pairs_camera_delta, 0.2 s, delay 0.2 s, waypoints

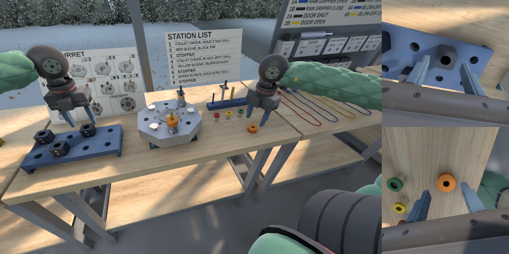R 265 -33 644, -1 76 65, 57 54 -62, 58. L -390 -19 566, 0 76 65, 96 -17 20, 58. Base. Camera 458, 0 -76 -65

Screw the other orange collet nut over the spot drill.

R: position x=+0 y=+6 z=+4 rotation rx=-0.1 ry=-18.6 rz=-16.6 | L: position x=+0 y=+0 z=+0 rotation rx=+0.2 ry=-0.7 rz=-0.4 grip=+1 | base forward=+0 left=+0 turn_left=+0.0
